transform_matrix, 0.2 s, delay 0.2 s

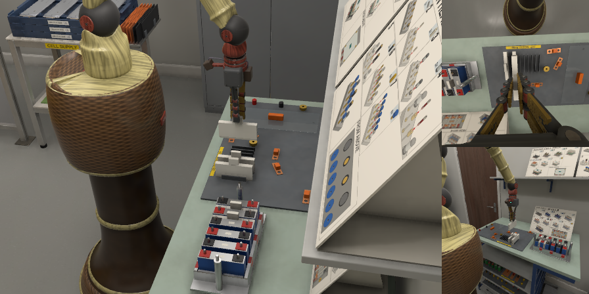R 491 -174 228, 0 0 -100, 6 100 0, 9. Base. Camera 707 -1544 1136, -16 79 -59, 99 16 -4
matrix: -0.998 0.062 0.002 0.491 0.062 0.998 0.005 -0.174 -0.001 0.005 -1.000 0.228; gripper: 0.009
base: 0.000 0.000 0.000

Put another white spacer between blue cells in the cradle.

matrix: -0.998 0.062 -0.005 0.501 0.062 0.998 -0.001 -0.303 0.005 -0.001 -1.000 0.235; gripper: 0.000
